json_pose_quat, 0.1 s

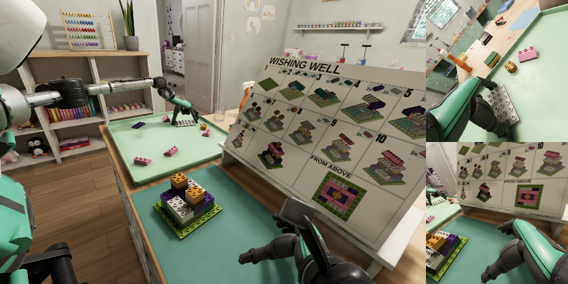R 462 -292 64, 0 70 -72, 100 0 0, 96, tips 15 -12 123, 21 106 124, 4 106 125, -13 107 122, -28 104 102. L 752 344 17, 4 2 -100, -89 46 -2, 96, tips 15 12 123, 23 -106 124, 6 -107 125, -10 -40 66, -21 -39 60. Camera 222 -382 393, 63 62 -48, 72 -70 4
{"right": {"position": [0.462, -0.292, 0.064], "rotation": [0.267, -0.655, -0.655, -0.265], "gripper": 0.096, "thumb": [0.015, -0.012, 0.123], "index": [0.021, 0.106, 0.124], "middle": [0.004, 0.106, 0.125], "ring": [-0.013, 0.107, 0.122], "little": [-0.028, 0.104, 0.102]}, "left": {"position": [0.752, 0.344, 0.017], "rotation": [0.021, -0.520, 0.854, 0.000], "gripper": 0.096, "thumb": [0.015, 0.012, 0.123], "index": [0.023, -0.106, 0.124], "middle": [0.006, -0.107, 0.125], "ring": [-0.010, -0.040, 0.066], "little": [-0.021, -0.039, 0.060]}}

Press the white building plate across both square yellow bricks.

{"right": {"position": [0.463, -0.292, 0.064]}, "left": {"position": [0.752, 0.344, 0.015], "rotation": [0.020, -0.520, 0.854, 0.001], "gripper": 0.079, "thumb": [0.015, 0.002, 0.124], "index": [0.023, -0.101, 0.125], "middle": [0.006, -0.102, 0.125], "little": [-0.021, -0.038, 0.060]}}
